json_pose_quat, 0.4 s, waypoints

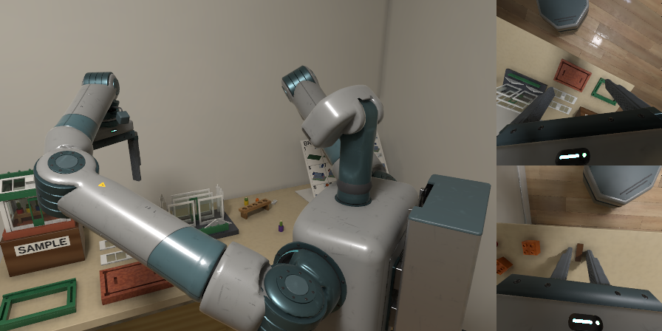R 255 -535 818, 0 0 -100, 64 77 0, 35. L 668 81 1164, 0 0 -100, 0 100 0, 128. Base. Camera -153 663 1561, 53 -78 -35, -83 -55 -2
{"right": {"position": [0.255, -0.535, 0.818], "rotation": [0.002, -0.338, -0.941, 0.000], "gripper": 0.035}, "left": {"position": [0.668, 0.081, 1.164], "rotation": [0.001, 0.000, -1.000, -0.001], "gripper": 0.128}, "base": [0.000, 0.000, 0.000]}

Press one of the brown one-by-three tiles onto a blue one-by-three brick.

{"right": {"position": [0.254, -0.535, 0.814], "rotation": [0.001, -0.338, -0.941, 0.000]}, "left": {"position": [0.668, 0.082, 1.164], "rotation": [0.000, 0.000, -1.000, -0.001]}, "base": [0.000, 0.000, 0.001]}
